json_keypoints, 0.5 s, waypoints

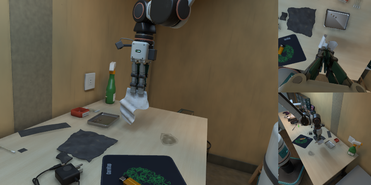R 540 147 168, 1 1 -100, 71 -70 -1, 4. Camera -51 430 296, 88 -43 -21, -42 -90 10
{"arm": {"points": [539.3, 145.6, 287.7, 531.5, 155.5, 167.7, 548.5, 138.8, 167.6]}}

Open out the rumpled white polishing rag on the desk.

{"arm": {"points": [566.1, 86.7, 234.8, 559.5, 94.3, 114.8, 573.7, 80.2, 114.8]}}
